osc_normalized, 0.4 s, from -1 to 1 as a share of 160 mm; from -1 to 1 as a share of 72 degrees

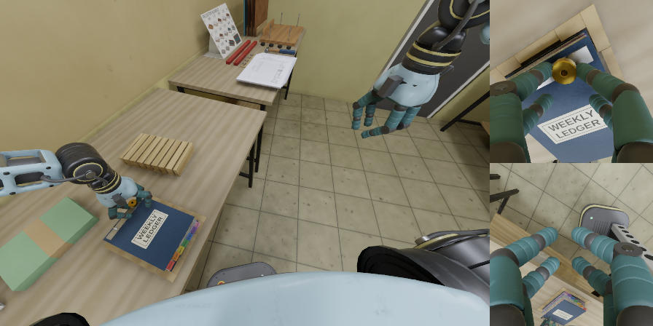R 357 -349 315, 0 0 -100, -99 -17 0, 12, tips 18 -21 131, 19 8 131, -19 8 131, -19 -21 131. L 380 289 79, 0 3 -100, 48 -88 -3, 20, tips 19 11 133, 19 -25 134, -19 -28 131, -19 28 131. Base. Camera 125 -14 571, 58 -10 -80, -18 -98 0

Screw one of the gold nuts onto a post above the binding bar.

[0.000, 0.000, 0.000, 0.000, 0.000, 0.000, 0.77, 0.000, 0.000, 0.000, 0.000, 0.000, 0.000, 0.000, 0.000, 0.000, 0.000, 0.000, 0.000, -0.016, 0.017, 0.000, 0.004, -0.002, -0.160, 0.91, 0.000, 0.000, 0.000, 0.000, 0.000, 0.000, 0.000, 0.000, 0.000, 0.000, 0.000, 0.000, 0.000, 0.000, 0.000]
